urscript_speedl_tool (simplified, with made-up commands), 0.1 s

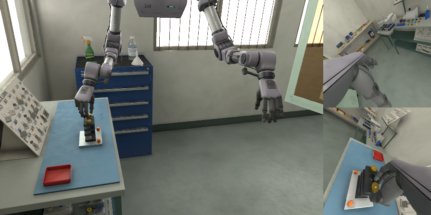R -350 562 1152, 0 100 1, -22 1 -98, 35, tips 15 22 124, 23 71 125, 5 72 125, -11 40 66, -27 38 59. L 421 434 937, 0 100 0, 0 0 100, 96, tips 15 12 123, 26 -105 124, 5 -106 125, -16 -106 122, -40 -102 103. Base. Camera 703, 1 41 91, 100 -3 0

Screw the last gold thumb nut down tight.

right: speedl(in_tool([0.014, -0.003, 0.005, 0.00, 0.01, -2.03]), a=5)
right: rq_move(163)
right: set_thumb([0.000, 0.000, 0.000])
right: set_index([0.000, 0.000, 0.000])
right: set_middle([0.000, 0.000, 0.000])
right: set_ring([0.000, 0.000, 0.000])
right: set_little([0.000, 0.000, 0.000])
left: speedl(in_tool([0.000, 0.000, 0.000, 0.00, 0.00, 0.00]), a=5)
left: rq_move(0)
left: set_thumb([0.000, 0.000, 0.000])
left: set_index([0.000, 0.000, 0.000])
left: set_middle([0.000, 0.000, 0.000])
left: set_ring([0.000, 0.000, 0.000])
left: set_little([0.000, 0.000, 0.000])
set_base([0.000, 0.000, 0.00])
